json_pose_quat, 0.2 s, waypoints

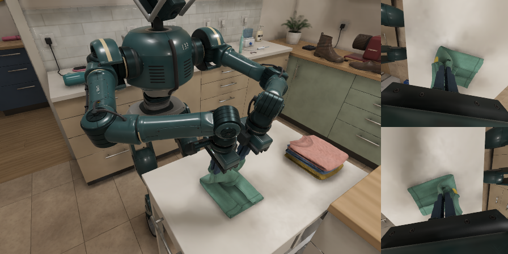R 479 -43 933, -22 10 -97, -97 3 22, 5. L 474 61 934, -21 -10 -97, 98 -1 -21, 4. Base. Camera 827 -346 1402, -70 43 -57, 52 85 0
{"right": {"position": [0.479, -0.043, 0.933], "rotation": [0.046, 0.687, -0.716, -0.113], "gripper": 0.005}, "left": {"position": [0.474, 0.061, 0.934], "rotation": [0.038, -0.703, -0.701, 0.113], "gripper": 0.004}, "base": [0.000, 0.000, 0.000]}

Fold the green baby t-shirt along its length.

{"right": {"position": [0.492, -0.043, 0.923], "rotation": [0.051, 0.680, -0.722, -0.120], "gripper": 0.003}, "left": {"position": [0.487, 0.061, 0.924], "rotation": [0.045, -0.696, -0.707, 0.119]}}
